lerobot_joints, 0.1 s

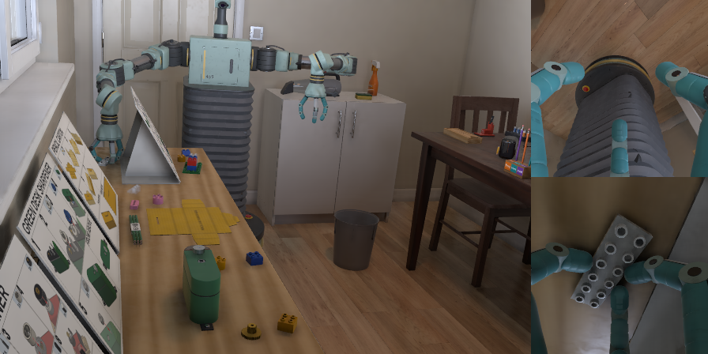R joints 75 43 -84 53 -125 96 83, 595 -419 1, -1 0 -100, 20 98 0, 29, tips 0 -35 134, 10 8 134, -16 10 132. L joints 89 83 -82 129 -125 117 1, 331 395 156, 0 0 -100, 99 -11 0, 76, tips 0 46 147, 39 -23 147, -40 -23 146. Torso joints 253. Base. Camera 2674 -160 598, -95 15 -29, 13 99 7
{"right_j1.pos": 75.1, "right_j2.pos": 42.6, "right_j3.pos": -84.4, "right_j4.pos": 53.3, "right_j5.pos": -124.9, "right_j6.pos": 95.9, "right_j7.pos": 83.4, "right_grip.pos": 20, "right_thumb_x.pos": 0.0, "right_thumb_y.pos": -35.0, "right_thumb_z.pos": 133.8, "right_index_x.pos": 9.9, "right_index_y.pos": 8.4, "right_index_z.pos": 134.3, "right_middle_x.pos": -16.3, "right_middle_y.pos": 9.5, "right_middle_z.pos": 132.3, "left_j1.pos": 89.3, "left_j2.pos": 82.5, "left_j3.pos": -82.5, "left_j4.pos": 129.2, "left_j5.pos": -125.3, "left_j6.pos": 117.3, "left_j7.pos": 1.2, "left_grip.pos": 53, "left_thumb_x.pos": 0.0, "left_thumb_y.pos": 46.2, "left_thumb_z.pos": 146.7, "left_index_x.pos": 39.3, "left_index_y.pos": -22.7, "left_index_z.pos": 147.0, "left_middle_x.pos": -39.9, "left_middle_y.pos": -23.0, "left_middle_z.pos": 146.3, "t1.pos": 252.9, "forward.pos": 0.0, "left.pos": 0.0, "turn_left.pos": 0.0}

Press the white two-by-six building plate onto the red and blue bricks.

{"right_j1.pos": 75.2, "right_j2.pos": 42.7, "right_j3.pos": -84.5, "right_j4.pos": 53.2, "right_j5.pos": -124.9, "right_j6.pos": 95.9, "right_j7.pos": 83.2, "right_grip.pos": 10, "right_thumb_x.pos": 0.0, "right_thumb_y.pos": -32.8, "right_thumb_z.pos": 132.8, "right_index_x.pos": 5.4, "right_index_y.pos": 2.6, "right_index_z.pos": 132.2, "right_middle_x.pos": -16.2, "right_middle_y.pos": 9.4, "right_middle_z.pos": 132.1, "left_j1.pos": 89.3, "left_j2.pos": 82.5, "left_j3.pos": -82.5, "left_j4.pos": 129.2, "left_j5.pos": -125.3, "left_j6.pos": 117.3, "left_j7.pos": 1.2, "left_grip.pos": 54, "left_thumb_x.pos": 0.0, "left_thumb_y.pos": 45.7, "left_thumb_z.pos": 146.7, "left_index_x.pos": 39.5, "left_index_y.pos": -23.0, "left_index_z.pos": 147.0, "left_middle_x.pos": -39.3, "left_middle_y.pos": -22.5, "left_middle_z.pos": 147.0, "t1.pos": 252.8, "forward.pos": 0.0, "left.pos": 0.0, "turn_left.pos": 0.0}
